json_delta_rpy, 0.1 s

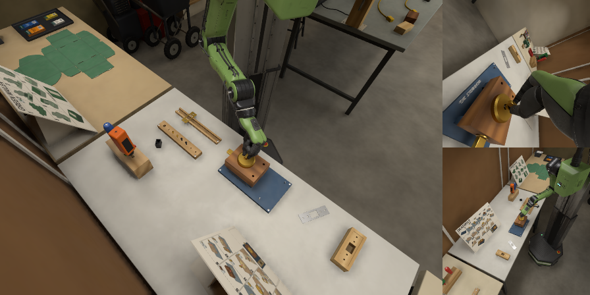R 356 -205 126, 26 -38 -89, 88 46 6, 0, tips 15 37 125, 16 55 126, 7 45 66, -10 42 58. Base. Camera 718 -422 806, -52 17 -84, 30 95 1

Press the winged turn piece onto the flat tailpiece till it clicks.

{"arm": {"position": {"x": -1.4, "y": 0.1, "z": -0.3}, "rotation": {"roll": 0.7, "pitch": 0.1, "yaw": -0.6}}}
